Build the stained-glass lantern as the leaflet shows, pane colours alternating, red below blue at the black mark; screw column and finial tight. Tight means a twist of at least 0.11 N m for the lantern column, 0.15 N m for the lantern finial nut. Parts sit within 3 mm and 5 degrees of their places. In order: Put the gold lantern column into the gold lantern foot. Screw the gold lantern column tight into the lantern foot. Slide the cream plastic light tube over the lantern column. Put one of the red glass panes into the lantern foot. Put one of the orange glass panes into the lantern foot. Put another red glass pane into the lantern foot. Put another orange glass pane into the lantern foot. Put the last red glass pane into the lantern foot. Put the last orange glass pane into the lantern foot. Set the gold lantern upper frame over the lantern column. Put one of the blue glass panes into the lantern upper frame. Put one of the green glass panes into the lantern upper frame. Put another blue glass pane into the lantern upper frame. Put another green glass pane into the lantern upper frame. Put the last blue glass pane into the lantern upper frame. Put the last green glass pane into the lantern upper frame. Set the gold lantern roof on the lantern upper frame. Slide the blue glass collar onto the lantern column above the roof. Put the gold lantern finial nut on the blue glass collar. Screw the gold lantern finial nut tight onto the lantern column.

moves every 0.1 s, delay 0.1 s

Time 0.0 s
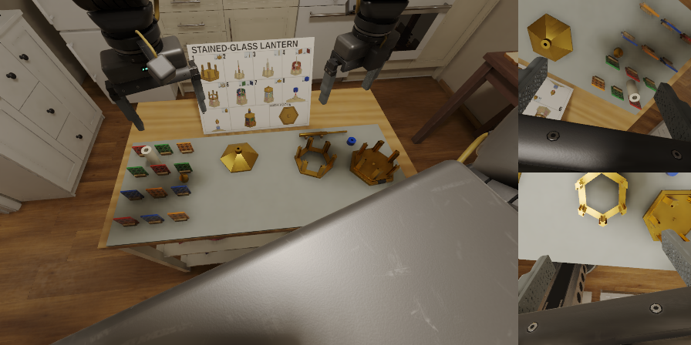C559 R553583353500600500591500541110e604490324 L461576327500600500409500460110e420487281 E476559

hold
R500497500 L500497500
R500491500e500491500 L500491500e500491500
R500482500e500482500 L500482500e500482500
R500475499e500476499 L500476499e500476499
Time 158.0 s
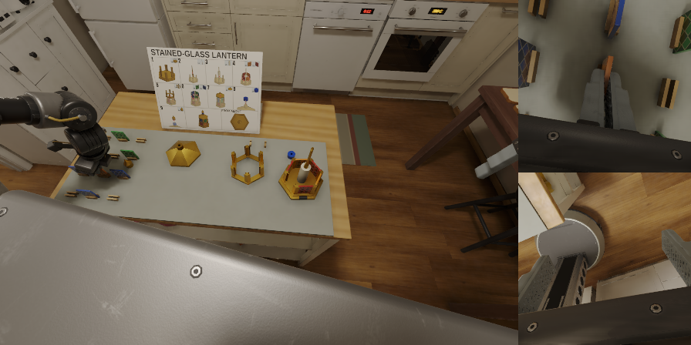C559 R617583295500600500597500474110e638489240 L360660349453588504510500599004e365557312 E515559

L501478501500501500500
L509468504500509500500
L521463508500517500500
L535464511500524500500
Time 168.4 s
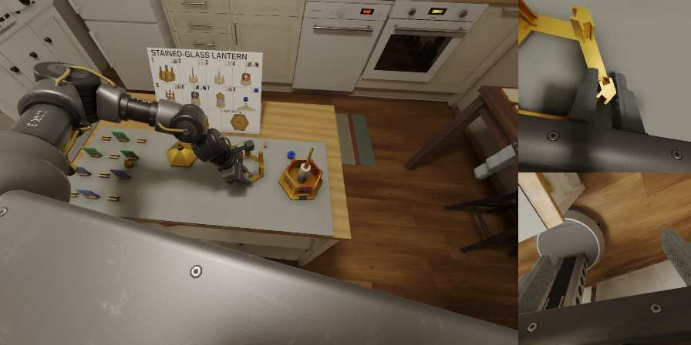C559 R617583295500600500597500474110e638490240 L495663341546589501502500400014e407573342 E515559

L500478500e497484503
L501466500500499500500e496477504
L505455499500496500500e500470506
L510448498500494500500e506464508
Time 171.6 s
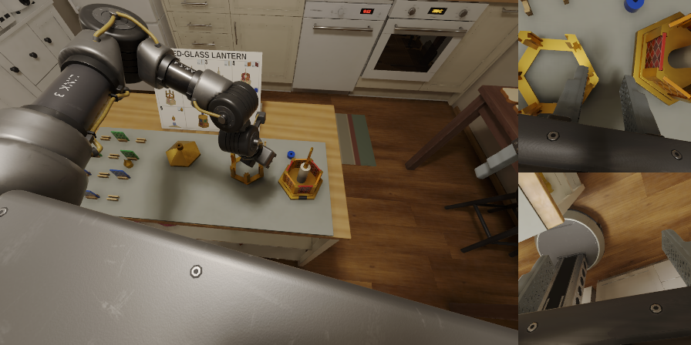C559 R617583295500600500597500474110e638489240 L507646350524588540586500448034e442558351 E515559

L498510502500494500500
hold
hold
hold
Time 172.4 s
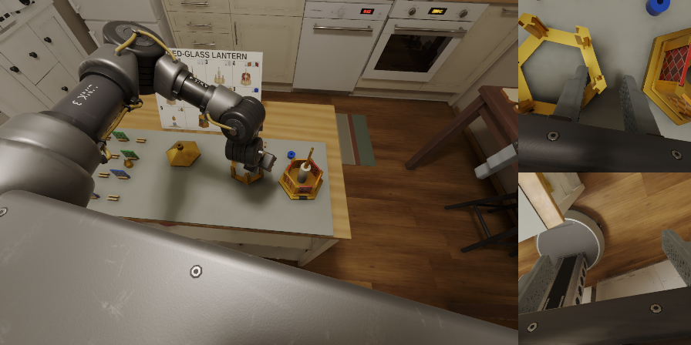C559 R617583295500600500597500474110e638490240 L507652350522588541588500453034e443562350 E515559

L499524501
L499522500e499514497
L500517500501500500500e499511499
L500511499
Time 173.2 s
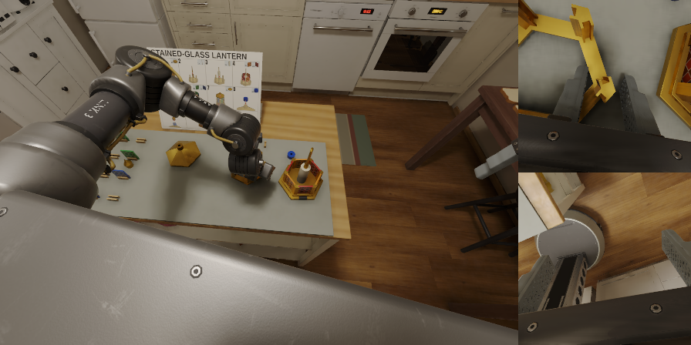C559 R617583295500600500597500474110e638490240 L506663350522588542588501453034e443570349 E515559

L500499500500500500466
hold
L500500500
hold
hold
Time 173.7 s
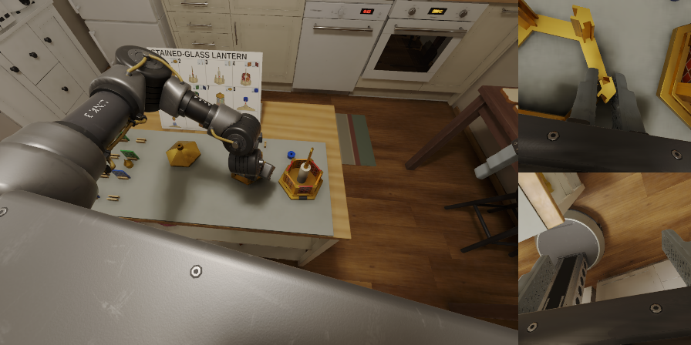C559 R617583295500600500597500474110e638490240 L506663350522588542588500453014e443570349 E515559

hold
hold
hold
L500496500
L500491500
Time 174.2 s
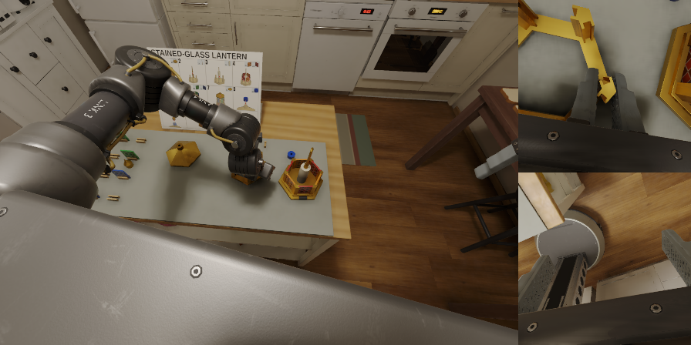C559 R617583295500600500597500474110e638490240 L506662350522588542588500453014e442570349 E515559

L500480500500501500500
L501469499500502500500
L503457499500505500500
L507450497500507501500e505459504
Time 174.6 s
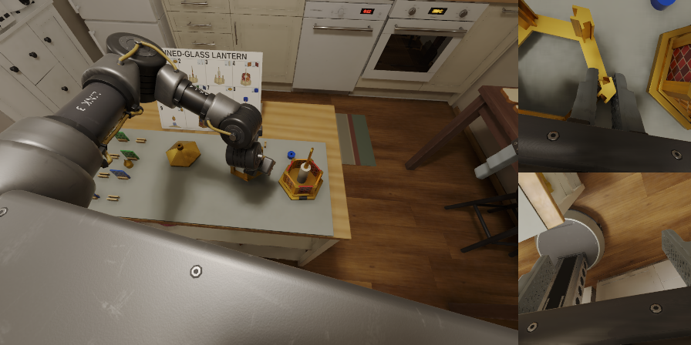C559 R617583295500600500597500474110e638490240 L507651350524588541587500450014e442561350 E515559

L512446495501509501500e510453504
L516446492501510501500e511454500
L521447489500512500500e512455498
L526449488500513500500
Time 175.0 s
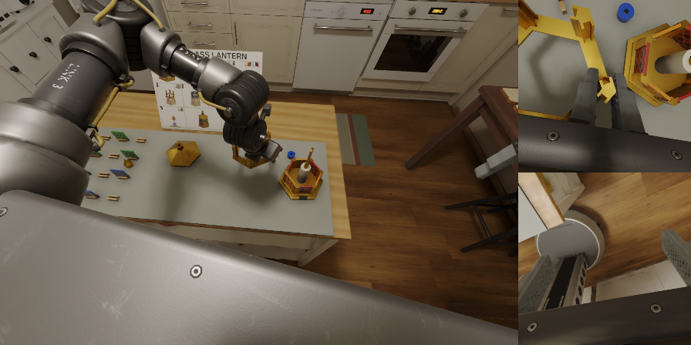C559 R617583295500600500597500474110e638490240 L513629347529588537579500438014e445543351 E515559

L530453486500513500500
L533454484500513500500
L537458482500512500500
L540463481500512500500
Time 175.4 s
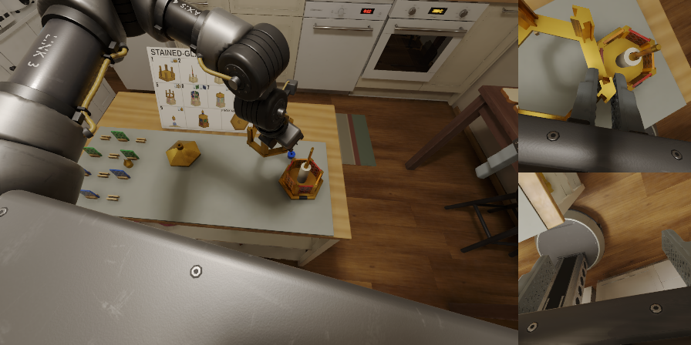C559 R617583295500600500597500474110e638489240 L526610341535588531566500425014e453528348 E515559

L543470479500512500500
L545479478501511500500
L541495480501509500500
L534513484500507500500e532510494
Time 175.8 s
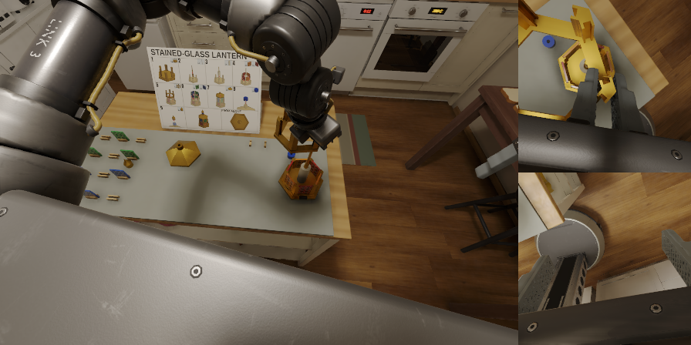C559 R617583295500600500597500474110e638489240 L544601332539588526554500416014e467523344 E515559

L520530490500505500500e522522499
L508540496501503500500e513531503
L500545499e506536505
L498546500e504535504
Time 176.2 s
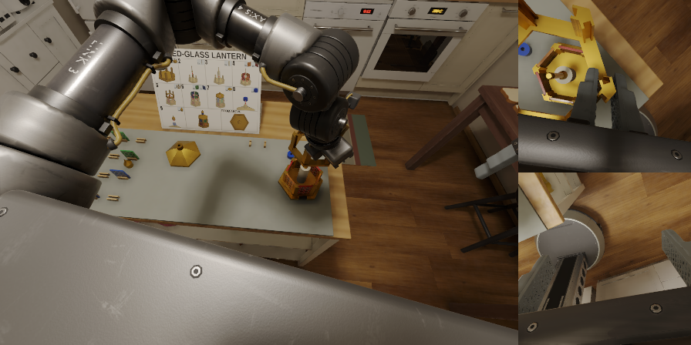C559 R617583295500600500597500474110e638490240 L550619329541588524549501413014e474535344 E515559

L498546500e503537503
L499545500500500500500e501537503
L499540500e500532502
L499533501
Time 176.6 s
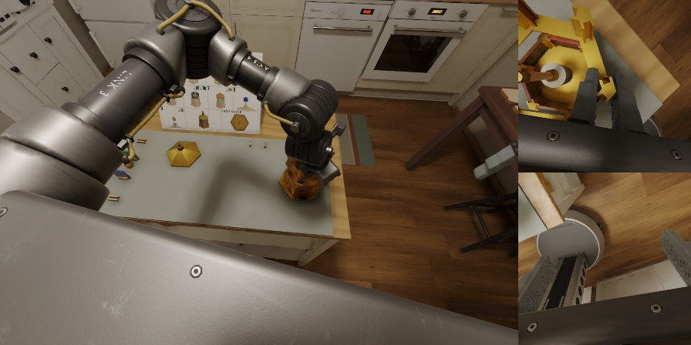C559 R617584295500600500597500474110e638490241 L550636329541588523549500413014e474550345 E515559

L499524500
L499515500
L499507499
hold
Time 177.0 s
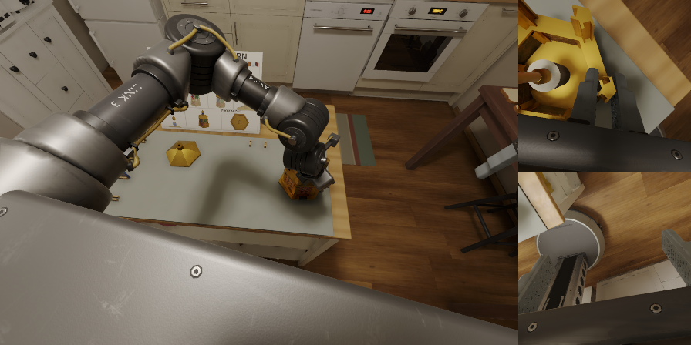C559 R617583295500600500597500474110e638489240 L550643329541588523549500413014e474556345 E515559

hold
hold
L499500500501499500500
L499501501501498500500
L500503501
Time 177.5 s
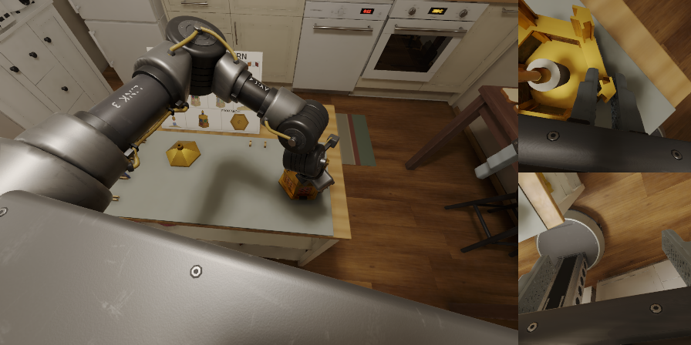C559 R617583295500600500597500474110e638489240 L550643329541588524551500414014e474556345 E515559

L500503501
L500503500
L499503499
L499503499
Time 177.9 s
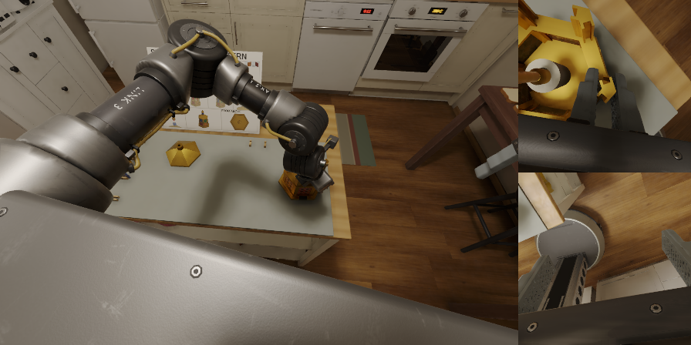C559 R617583295500600500597500474110e638489240 L550644330540588525551501414014e475558345 E515559

L500499500
L500499500
hold
hold
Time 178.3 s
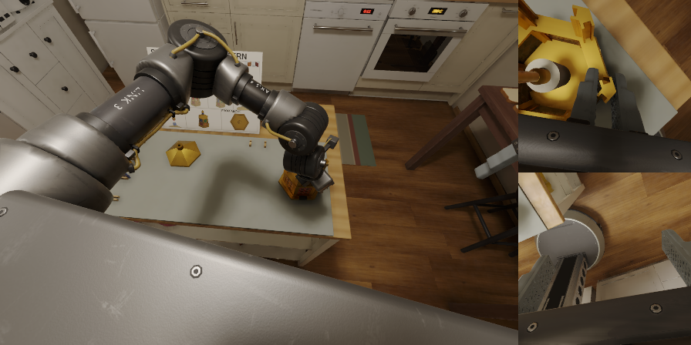C559 R617583295500600500597500474110e638489240 L550644330540588524551500414014e474557345 E515559

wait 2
L499497499
L499494499
L500495500
hold
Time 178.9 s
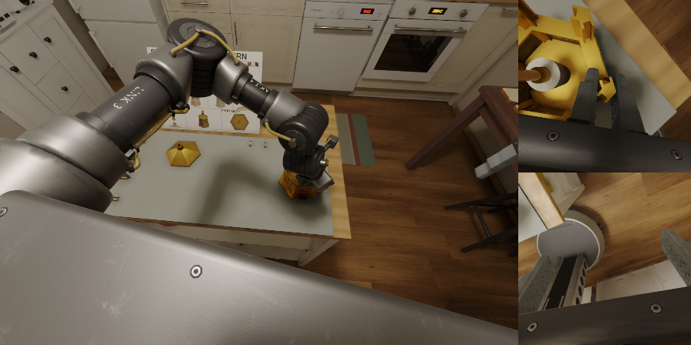C559 R617583295500600500597500474110e638489240 L550643329541588524551500414014e474556345 E515559

hold
hold
L499500500501500500500
L499501499
L499502498500501500500
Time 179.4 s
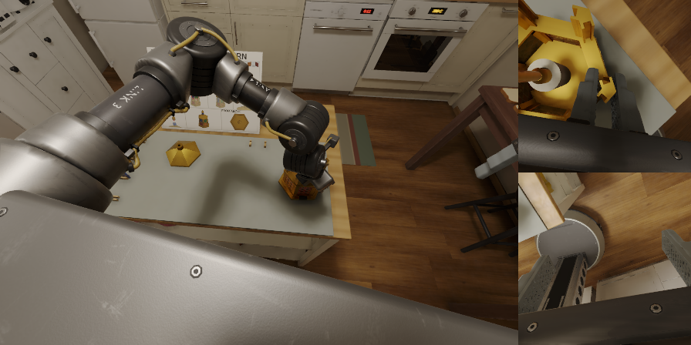C559 R617583295500600500597500474110e638489240 L550643329541588525551501414014e475557345 E515559

L499503499
L499503500
L500503500
L500503500
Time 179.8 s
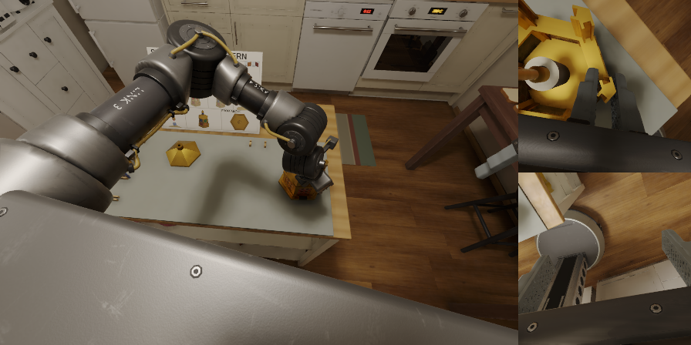C559 R617583295500600500597500474110e638489240 L550645329541588524550500414014e474558345 E515559

L500503500501500500500
hold
hold
hold
hold
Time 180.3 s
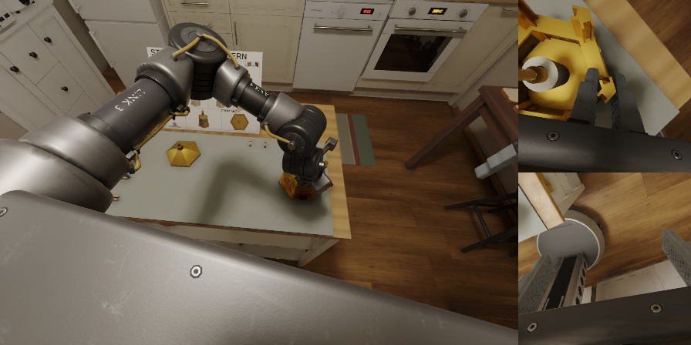C559 R617583295500600500597500474110e638489240 L550645329541588524550501414014e474559345 E515559

hold
hold
hold
hold
L500500500500500500515
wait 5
L499491500
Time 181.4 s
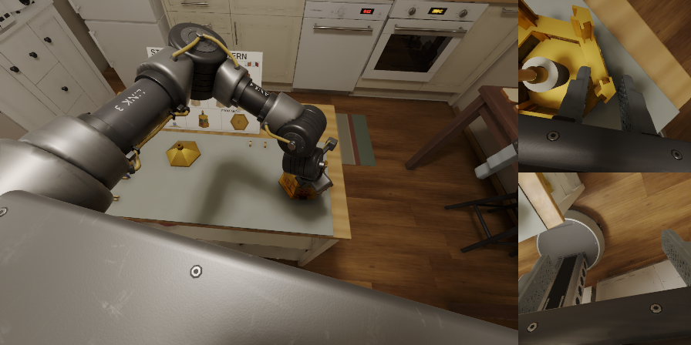C559 R617583295500600500597500474110e638489240 L550646329541588524550501414029e474559345 E515559

L499481500
L500472500
L498468500
L488469501
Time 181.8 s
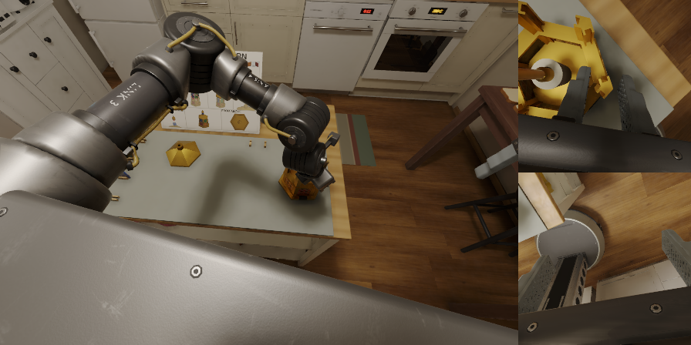C559 R617583295500600500597500474110e638489240 L550637329541588524550501414029e474551345 E515559

L475475502
L466483504
L463490504
L470495503
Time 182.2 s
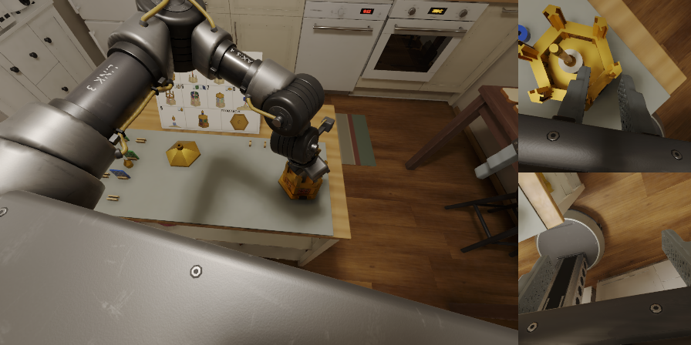C559 R617583295500600500597500474110e638490240 L539628331541588525550501414029e463544348 E515559

L482497502
L493499501
hold
hold
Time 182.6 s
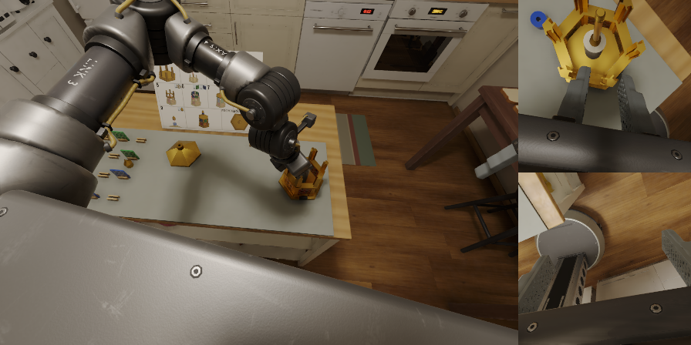C559 R617583295500600500597500474110e638489240 L532627331541588524550501414029e458544349 E515559

hold
L499500500
hold
R500499500 L500499500
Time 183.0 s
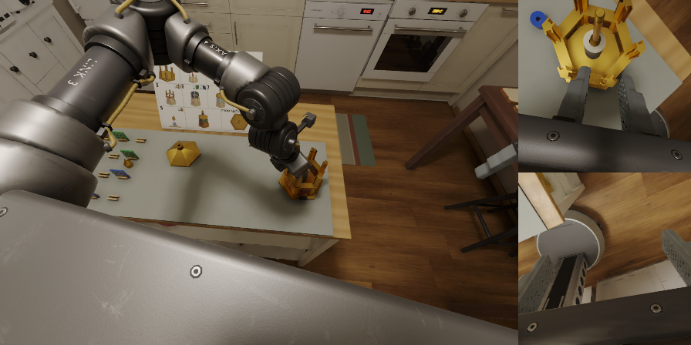C559 R617583295500600500597500474110e638489240 L532627331541588524550501414029e458544349 E515559

R500495500e500495500 L500495500e501492500
R500487500e500487500 L500487500e501484500
R500479500e500480500 L500479500e500478500
R499474499e499476499 L499474499e500475500
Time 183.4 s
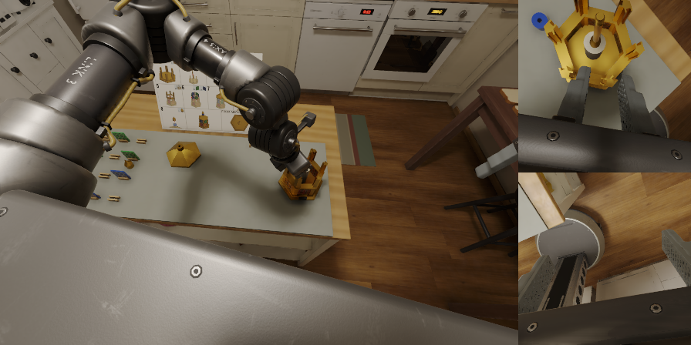C559 R617583295500600500597500474110e638488240 L532626331541588524550501414029e458541349 E515559

R499472499e499475498 L499472499e500473500
R500474500e499476499 L500474500e500474500
R500480500e500479501 L500480500e500479500
R500489500e502484503 L500489500e500487500
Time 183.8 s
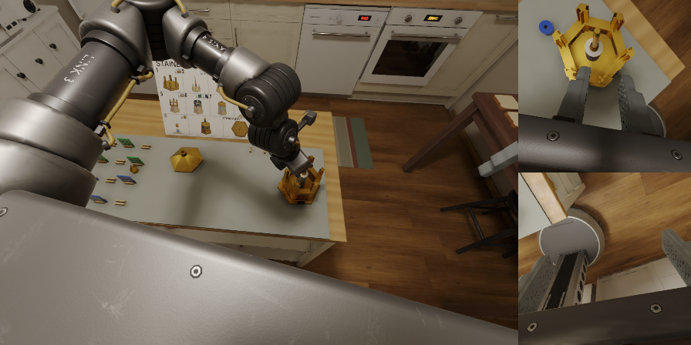C559 R617581295500600500597500474110e638488240 L532625331541588525550501414029e459540349 E515559

R500496500 L500496500
hold
hold
hold
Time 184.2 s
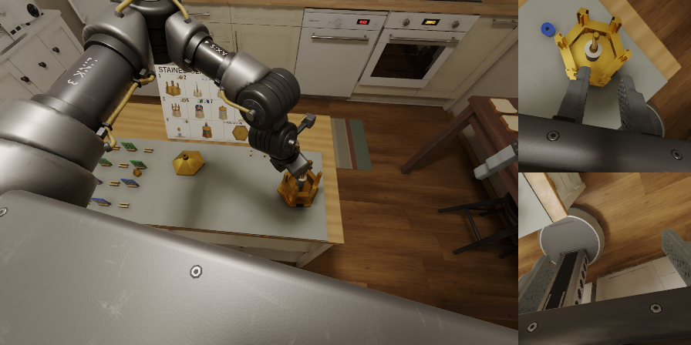C559 R617583295500600500597500474110e638490240 L532627331541588524550501414029e459543349 E515559

hold
L490501503500497500492
L479503507500493500500
L465506512500488500500
